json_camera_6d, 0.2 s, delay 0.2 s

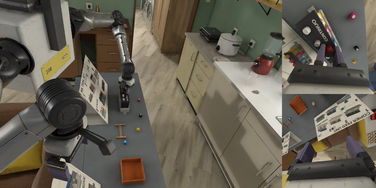R -169 151 476, -10 78 62, -19 60 -78, 94. L -103 -25 1323, -11 78 62, 86 39 -34, 24. Base. Camera 1791, 10 -78 -62
{"right": {"position": [-0.169, 0.151, 0.476], "rotation": [0.975, 0.202, -0.089, -0.194, 0.596, -0.779], "gripper": 0.094}, "left": {"position": [-0.103, -0.025, 1.323], "rotation": [0.504, -0.491, 0.710, 0.856, 0.390, -0.338], "gripper": 0.024}, "base": [0.000, 0.000, 0.000]}

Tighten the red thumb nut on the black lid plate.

{"right": {"position": [-0.169, 0.152, 0.475], "rotation": [0.975, 0.202, -0.089, -0.194, 0.596, -0.779], "gripper": 0.094}, "left": {"position": [-0.103, -0.024, 1.322], "rotation": [0.977, -0.032, 0.211, 0.185, 0.621, -0.761], "gripper": 0.014}, "base": [0.000, 0.000, 0.000]}
